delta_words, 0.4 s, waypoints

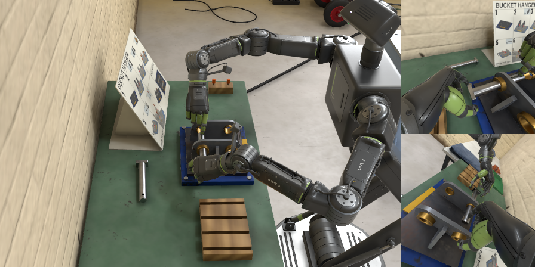R 41 1110 1485, 0 100 2, 5 2 -100, 42, tips 15 8 125, 14 85 126, 6 44 74, -10 40 66, -21 39 59. L 49 1138 1285, -3 82 58, 100 0 4, 39, tips 15 -10 124, 15 -84 125, 6 -44 74, -10 -40 66, -21 -39 60. Base. Camera 2072, 2 61 79, 100 -3 0

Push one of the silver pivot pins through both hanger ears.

R down 1 tipaway 0 open 1t500500500i501500499m500500500r500500500l499500500 L right 1 up 2 close 1t500501500i500500500m500500500r500500499l500500500 B500500500
